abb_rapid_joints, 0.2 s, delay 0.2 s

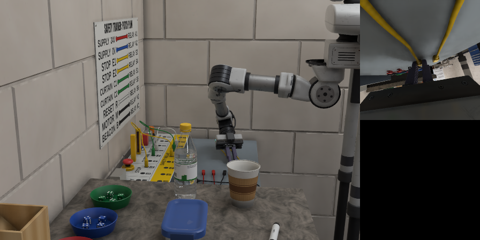R joints -4 98 128 100 -111 -101 -17, 566 -120 17, -28 74 -61, -94 -35 0, 12. Torso joints 685. Base. Camera 363 1634 641, 23 -94 -25, -97 -24 0
MoveAbsJ [-4.3,98.4,127.7,99.8,-110.6,-101.2,-17.4], vmax, fine, tool0;
g_MoveTo 11.9;
Set_torso [684.7];
Set_base [0.0,0.0,0.0];

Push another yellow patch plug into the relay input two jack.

MoveAbsJ [-13.0,105.9,122.0,105.5,-113.0,-98.9,-16.6], vmax, fine, tool0;
g_MoveTo 0.0;
Set_torso [686.4];
Set_base [0.0,0.1,0.0];
